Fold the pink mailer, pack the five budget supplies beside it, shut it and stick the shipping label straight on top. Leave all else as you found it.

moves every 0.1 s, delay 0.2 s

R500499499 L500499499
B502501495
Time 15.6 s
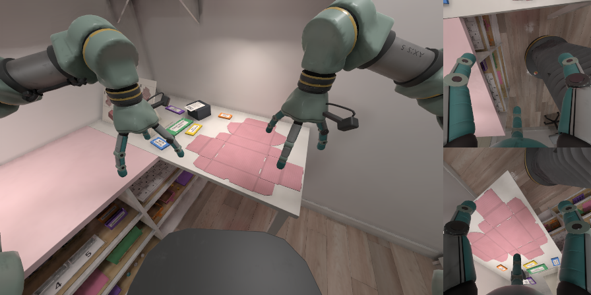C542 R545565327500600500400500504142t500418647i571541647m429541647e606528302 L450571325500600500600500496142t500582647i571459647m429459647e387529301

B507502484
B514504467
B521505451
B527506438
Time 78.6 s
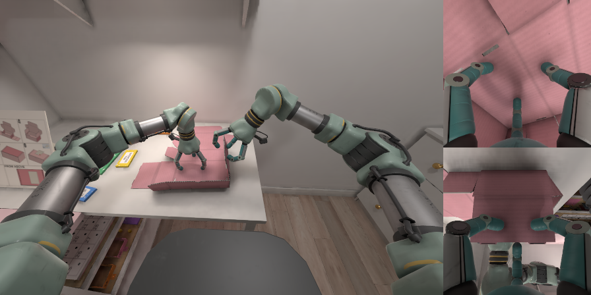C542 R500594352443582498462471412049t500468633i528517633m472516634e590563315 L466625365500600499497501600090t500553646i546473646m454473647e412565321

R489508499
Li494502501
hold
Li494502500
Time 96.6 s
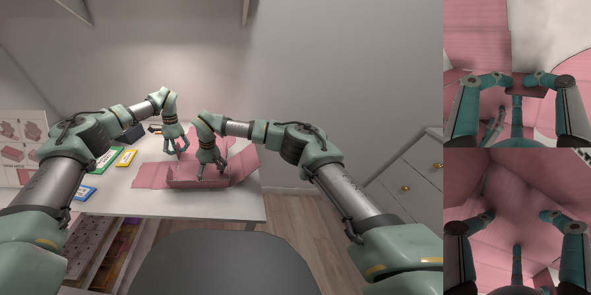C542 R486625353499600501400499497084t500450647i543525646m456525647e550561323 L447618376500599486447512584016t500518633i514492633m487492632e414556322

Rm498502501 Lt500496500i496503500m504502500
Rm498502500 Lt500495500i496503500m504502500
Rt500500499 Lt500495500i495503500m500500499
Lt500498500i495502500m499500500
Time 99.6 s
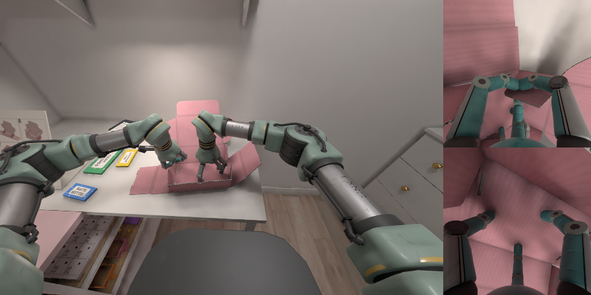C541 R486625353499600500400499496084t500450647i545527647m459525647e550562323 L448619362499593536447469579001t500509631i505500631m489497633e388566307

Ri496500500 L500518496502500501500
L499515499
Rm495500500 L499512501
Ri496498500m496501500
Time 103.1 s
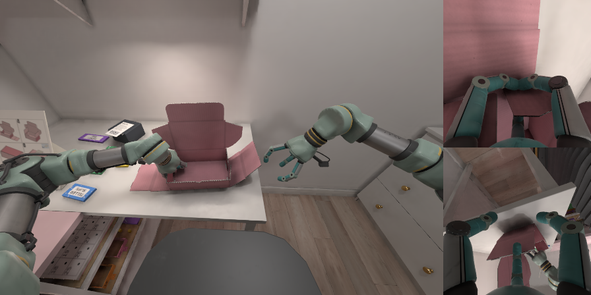C542 R550606342452588505429465439075t500454646i539523647m461522647e625564288 L448626358499589545447461576000t500508630i505499631m489497633e385571302

hold
hold
hold
R485492496502501500500 L500501498
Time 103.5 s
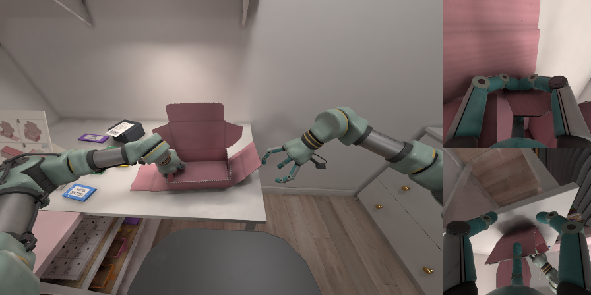C542 R549608342452588505429465439075t500454646i539523647m461522647e624565288 L448626358499589545447461576000t500508630i505499631m489497633e385571302

R472485493503503500500 L500500498
R461478492505503499500
R461476493506502499500 L499500498
R459477495506501499500
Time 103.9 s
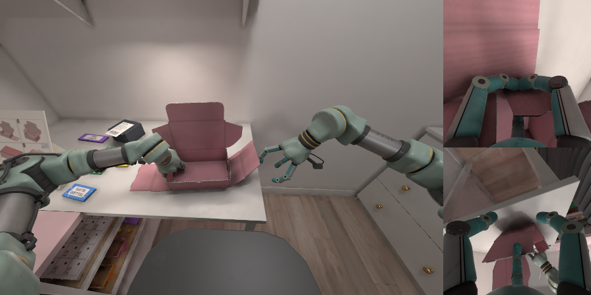C542 R544605341453588508428466440075t500454646i539523647m461522647e623565289 L448626358499590544447461576000t500508630i505499631m489497633e385571302

R460479495506500500500
R470486496504500500500
hold
hold
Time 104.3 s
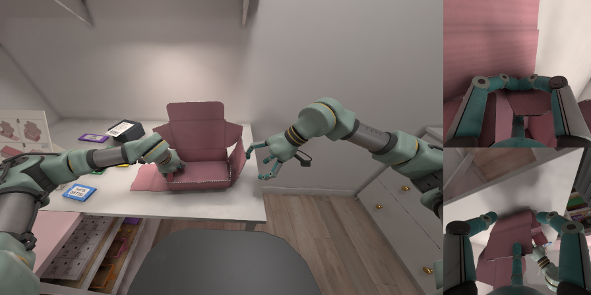C542 R529598339454587515427472438075t500454646i539523647m461522647e616562298 L448625358499590544447462576000t500508630i505499631m489497633e385571302

Rm499501500
R500499499
hold
hold
R484496496502501499500
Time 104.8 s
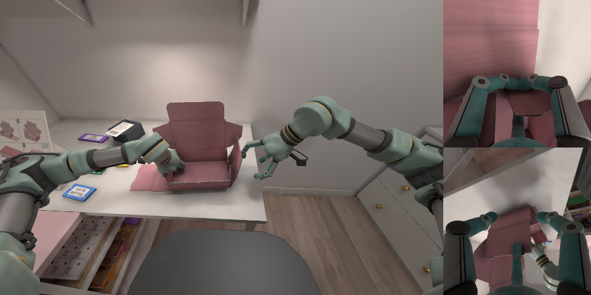C542 R528597339454587515427472438075t500454646i539523647m461523647e616562298 L448625358499590544447462576000t500508630i505499631m489497633e385571302

R468494493504501499500 L500500498
R454494492505501499500
R453497494
R463504496503500501500
R474511497501500502500
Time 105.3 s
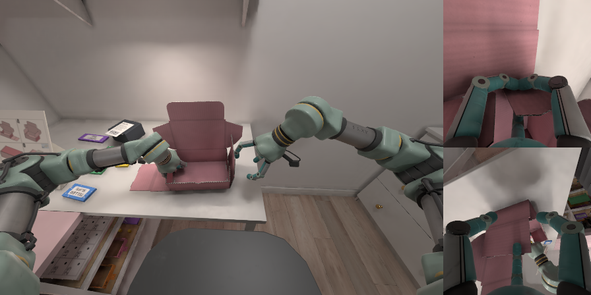C542 R518596338455587519426475438075t500454646i539523647m460523647e607561305 L448625358499590544447462576000t500508630i505499631m489497633e385571302

R486518497501499506500
R492521497500498509500
R496522497500497511500
R496521497499497511500
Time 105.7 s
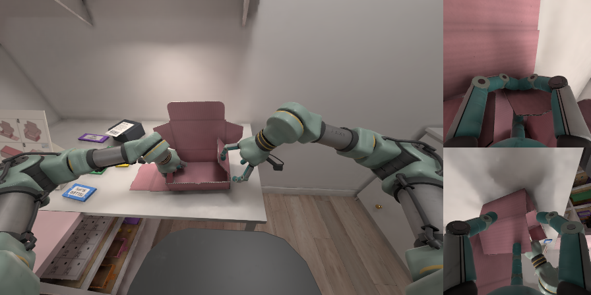C542 R510599337453586520426474437075t500454646i539523647m460522646e603564308 L448625358499590544447462576000t500508630i505499631m489497633e385571302

R493519497499497508500m501501500
R489517497500498505500
R485513498m503500500
R484510498500500499500m504500500
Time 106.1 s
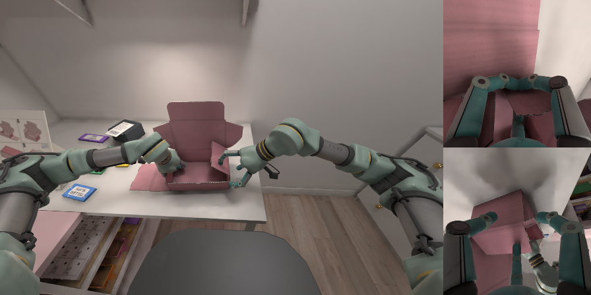C542 R507606336441579518433465435077t500454646i539523647m458524646e606576303 L448625358499590544447462576000t500508630i505499631m489497633e385571302

R487506499
Rm502501501
hold
hold
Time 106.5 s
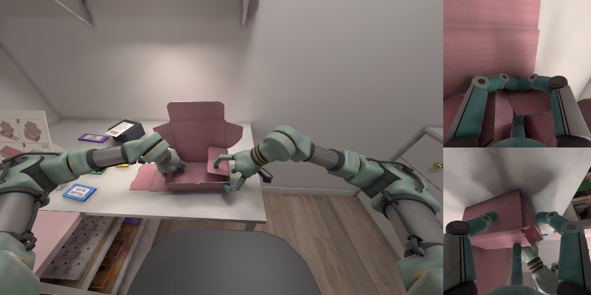C542 R503609336441579518433464435075t500454646i539523647m460523646e603578305 L448625358499590544447462576000t500508630i505499631m489497633e385571302

hold
R496497500493514501500
R492495502485527502500m501499500e485499509
R490495506481535501500
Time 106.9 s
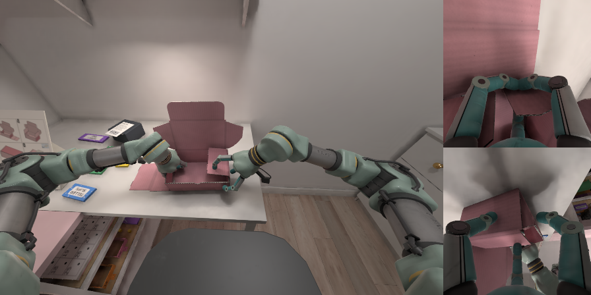C542 R502610336441579518433465435075t500454646i539523647m461524647e602578305 L448625358499590544447462576000t500508630i505499631m489497633e385571302

R492496509481533499500
R494498508486522495500
R496498506489510492500m500498500
R499498504487499493500
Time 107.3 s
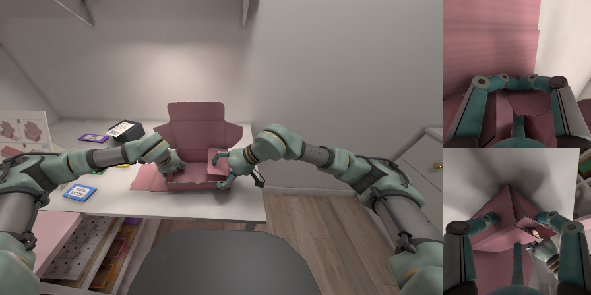C542 R500609338447582522417455467075t500454646i540523647m461524647e597578308 L448625358499590544447462576000t500508630i505499631m489497633e385571302

R501496504482493497500m499497500
R501495505478494502500
R501494507477500504500
R500496510482510500500
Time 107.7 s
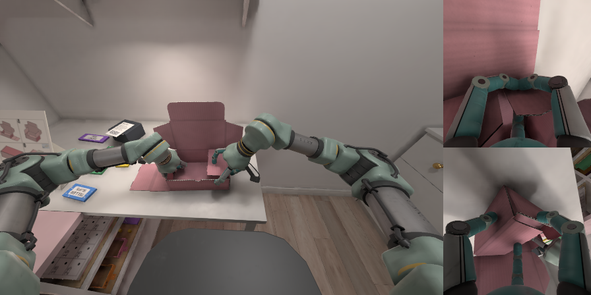C542 R499608340454588508413456479075t500454646i540523647m461523646e590573313 L448625358499590544447462576000t500508630i505499631m489497633e385571302

R498499512488517494500m499498501
R496501512495516486500
R494503511500511480500m498498501
R493503509503504476500
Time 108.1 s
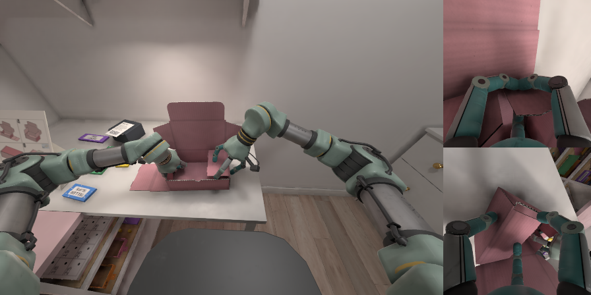C542 R499607343455589495411454498075t500454646i540523647m462523647e585571316 L448625358499590544447462576000t500508630i505499631m489497633e385571302

R493504508503500474500
R494504508502497473500m497499500
R495505508502497473500
R494506507501497474500
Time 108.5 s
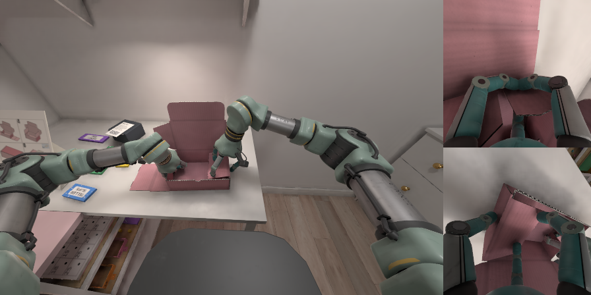C542 R497609346480598499402480502075t500454646i540523647m461522647e572559321 L448625358499590544447462576000t500508630i505499631m489497633e385571302

R494508506501497476500t500501501
R500513505m498500500
R508518504500498495500t500503500
R517521503500499505500
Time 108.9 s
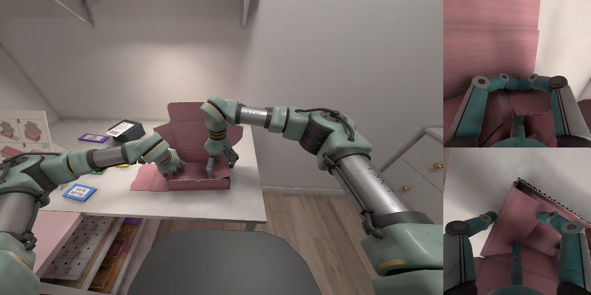C542 R496611349506600500400506499076t500452647i540523647m460522647e558551323 L448625358499590544447462576000t500508630i505499631m489497633e385571302

R521520501500500509500m499501500
R517513500500500508500t500500499
Rt500499500
hold
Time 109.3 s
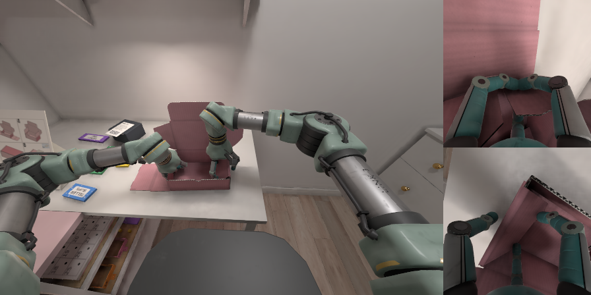C542 R501618350506600500400506497075t500455647i540523647m460523647e563556322 L448625357499590544447462576000t500508630i505499631m489497633e385571302

Rm500499499
hold
hold
R503501501500500502500t500505496i496497496m504498498
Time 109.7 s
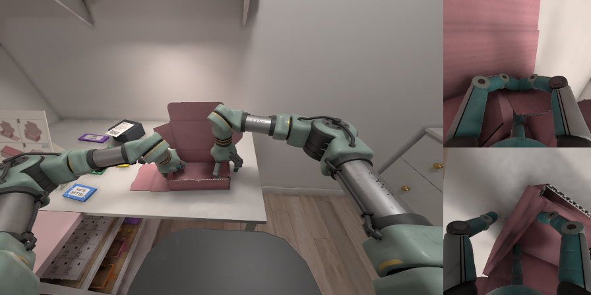C542 R502619350503600500400503497076t500454647i539523647m459523647e565557322 L448625357499590544447462576000t500508630i505499631m489497633e385571302

R505502503500500503500
R505504504500499503500t500506495m506497496
R504505503t500505494i495496494m506496494
R503506501500500501500t500505494i495496494m505496494
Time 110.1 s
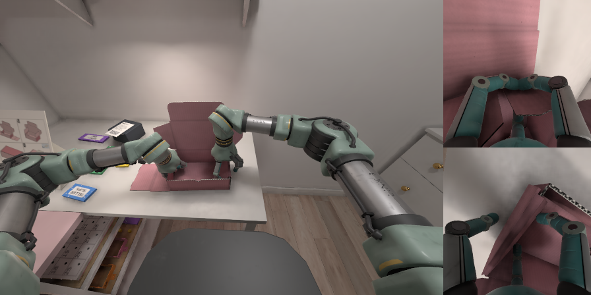C542 R502620351501600500400501497069t500459643i536522644m462523645e566558322 L448625357499590544447462576000t500508630i505499631m489497633e385571302

R503507500t500504495i495496494m505496494
R503506500i496497494m505496494
R502505499i496497494m505496494
R501504499t500501499i496497496m505496496
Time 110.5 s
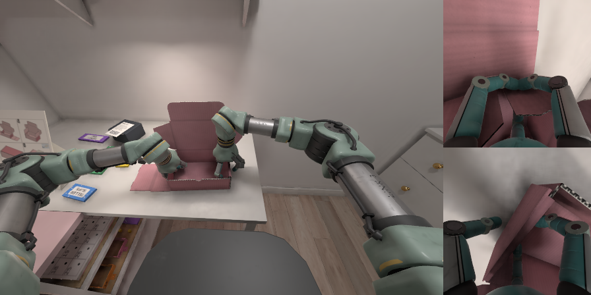C542 R503622351500600500400500496058t500464637i532519638m467520638e567560322 L448625357499590544447462576000t500508630i505499631m489497633e385571302

R500504499t500502498i495497498m505497498
R500504499t500503497i495497500m505497499
Rt500503497i496497500
R501501499t500504499i496497500m505496500
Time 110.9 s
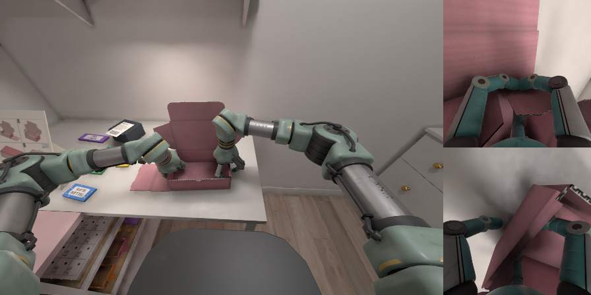C542 R503624352500600500400500497048t500466635i526516633m473516633e567561322 L448625357499590544447462576000t500508630i505499631m489497633e385571302

Ri496496500
R502500499t500503500i496496500m504496500
Ri495496499m505496499
Rt500506499i495496499m505496499
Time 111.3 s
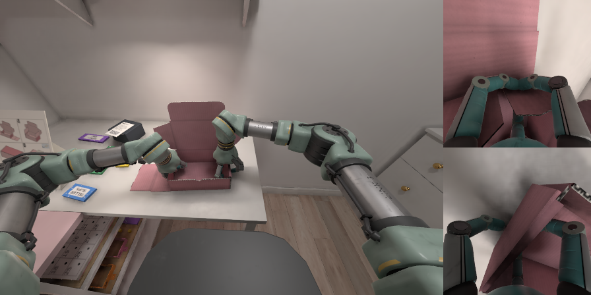C542 R503625352500600500400500497039t500471633i523514633m477515634e567561322 L448625357499590544447462576000t500508630i505499631m489496633e385571302

Ri495496499m505496499
Rt500505500i500499500m505496499
Rt500499500m505495499
Rm505495499
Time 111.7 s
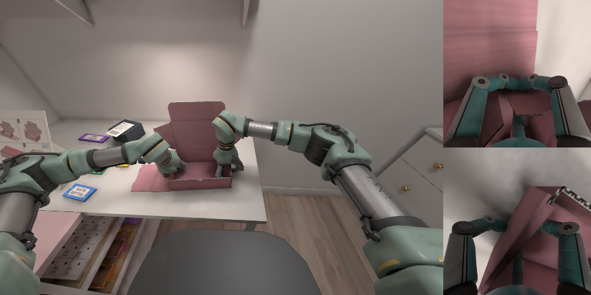C542 R503625352500600500400500497032t500474633i519512633m481513634e567562322 L448625357499590544448462576000t500508631i505499631m489496633e385571302

hold
Rm505494498
Rm505494498
Rm505494498
Rm505494498
Rm505494498
Rm505493498
Rm505493498
Rm506493498
hold
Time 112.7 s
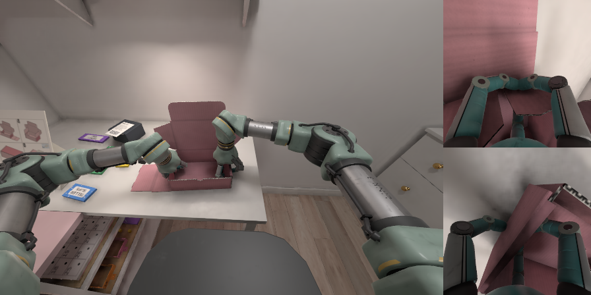C542 R503625352500600500400500496030t500472633i520512633m486512635e567562322 L448625357499590544448462576000t500508631i505499631m489496633e385571302

R502500498m506492497
Rm506492497
Rm506492497
Rm506492497
Rm506492497
Rm506491497
Rm506491497
Rm507491496
R503501498500500501500t500510496i491495495m510489490
